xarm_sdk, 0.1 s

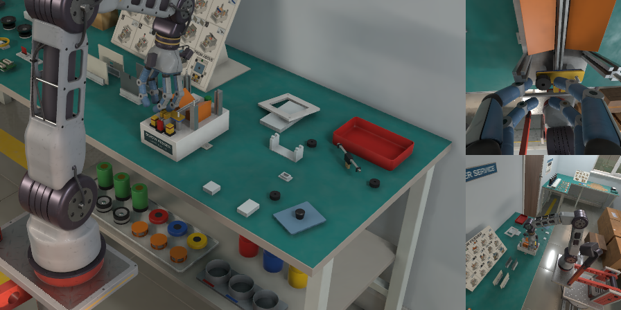R 678 62 119, -26 0 -97, -4 -100 0, 33, tips 18 -24 147, 18 25 147, -18 16 145, -18 -16 145. Base. Camera -389 -1053 1100, 62 51 -59, 64 -76 2
arm.set_servo_cartesian([678.4, 61.6, 118.7, 179.7, 15.2, -2.1])
arm.set_gripper_position(223)
arm.move_thumb(18.3, -24.5, 146.7)
arm.move_index(18.4, 24.6, 146.6)
arm.move_middle(-18.4, 16.2, 144.8)
arm.move_ring(-18.4, -16.5, 144.9)
base.move(0.0, 0.0, 0.0)

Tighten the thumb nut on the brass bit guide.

arm.set_servo_cartesian([678.2, 61.7, 118.4, 179.7, 15.2, -2.1])
arm.set_gripper_position(205)
arm.move_thumb(18.3, -23.6, 146.7)
arm.move_index(18.4, 23.6, 146.6)
arm.move_middle(-18.4, 22.2, 146.2)
arm.move_ring(-18.4, -22.2, 146.2)
base.move(0.0, -0.1, 0.0)
